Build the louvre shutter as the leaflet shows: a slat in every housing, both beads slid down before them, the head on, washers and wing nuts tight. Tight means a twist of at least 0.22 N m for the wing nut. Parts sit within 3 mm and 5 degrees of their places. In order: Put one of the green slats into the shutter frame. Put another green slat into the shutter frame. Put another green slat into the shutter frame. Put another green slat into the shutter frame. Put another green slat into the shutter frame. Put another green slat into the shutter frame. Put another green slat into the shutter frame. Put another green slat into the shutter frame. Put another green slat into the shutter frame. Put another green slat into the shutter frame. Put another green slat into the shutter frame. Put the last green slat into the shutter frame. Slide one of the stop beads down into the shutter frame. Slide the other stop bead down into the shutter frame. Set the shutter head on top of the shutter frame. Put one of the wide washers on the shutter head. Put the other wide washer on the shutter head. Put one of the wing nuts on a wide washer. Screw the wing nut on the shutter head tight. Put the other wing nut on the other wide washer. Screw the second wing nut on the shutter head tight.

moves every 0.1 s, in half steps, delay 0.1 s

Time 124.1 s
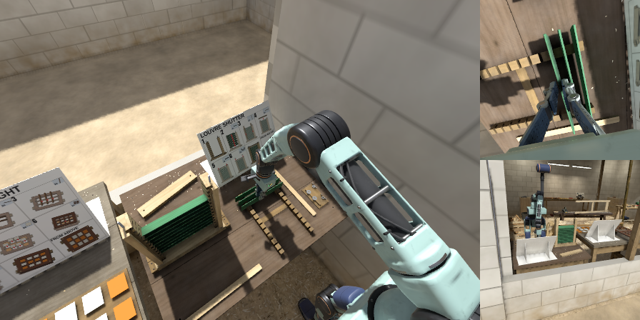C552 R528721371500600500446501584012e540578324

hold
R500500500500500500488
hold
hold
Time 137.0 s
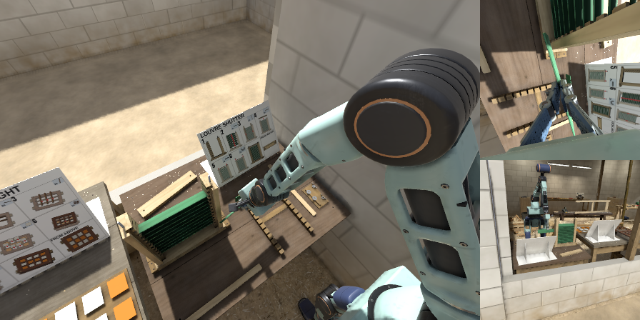C552 R506679338477592533438460568004e542533293

R445444431520500515500e484472414
R443446435519502516500e484478414
R438444439520504518500
R436444442521504520500
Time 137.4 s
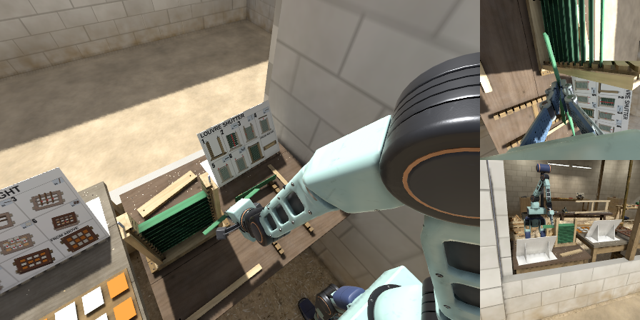C552 R494667323467582546444443560004e540526274

R431442446521506520500
R427442448519508521500
R426444449519510521500
R426444449519510521500
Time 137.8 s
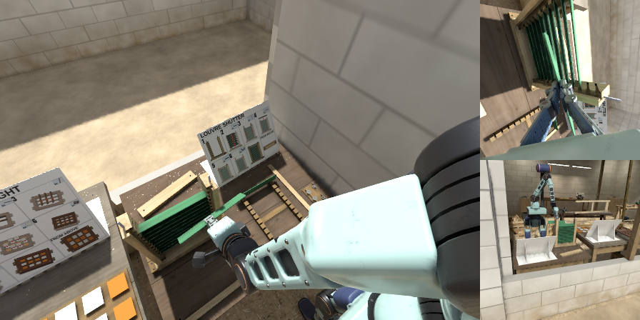C552 R479655312459569560456428553004e537524260

R427446451518508519500
R431452460518508519500
R446480489512504514500
R460506513
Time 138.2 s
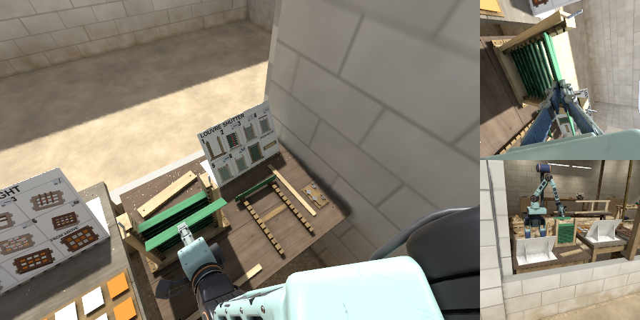C552 R464643302455554571470416545004e533527250

R481510518501500502500
R496504508
hold
hold
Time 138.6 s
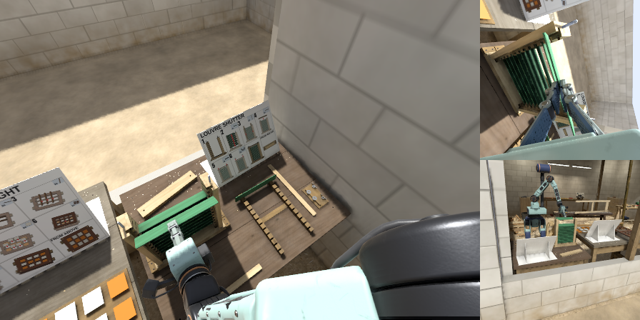C552 R458644304454551573473414543004e529530250

R496506508501498502500
R493510515
R489512520
R489514520
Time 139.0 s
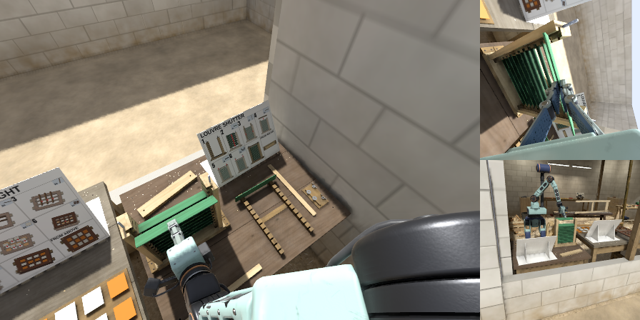C552 R458645306453550573473413542004e528531251

R488514518
R487514519
R486516522
R486516525
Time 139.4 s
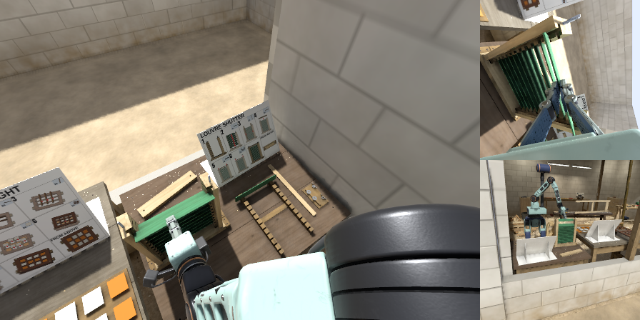C552 R455648310454550573473413542004e524534253

R484518526
R482522527
R482522527
R487520524
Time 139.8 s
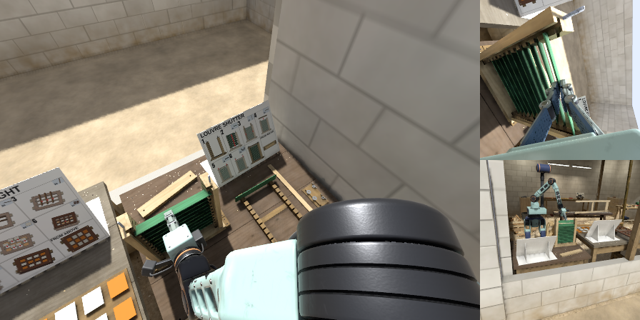C552 R451652316453550573473413542004e521538256

R494512512
hold
R503504500
hold
R503504500499500498514
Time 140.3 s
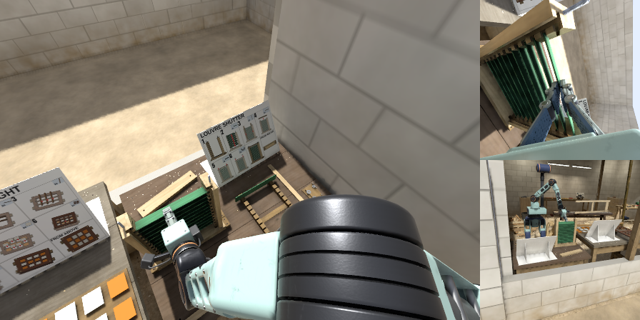C552 R449654319453550573473413542004e519540257

R503504500499500498506
hold
hold
R502496496
